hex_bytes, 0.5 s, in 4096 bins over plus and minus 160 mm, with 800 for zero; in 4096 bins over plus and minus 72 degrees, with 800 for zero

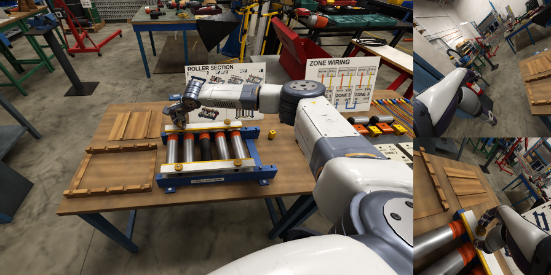R -119 529 586, 1 100 0, -64 0 77, 39, tips 15 20 125, 24 73 125, 6 74 125, -10 40 66, -21 39 60. L -530 176 88, -19 91 38, 41 42 -81, 96, tips 15 12 123, 21 -106 124, 4 -106 125, -13 -107 122, -28 -104 102. Base. Camera 661, 0 72 69, 100 0 0

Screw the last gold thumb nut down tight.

7EE8037F88098033F299C800800800800800800800800800800800800800800800800800800800800800000800800800800800800800800800800800800800800800800800800
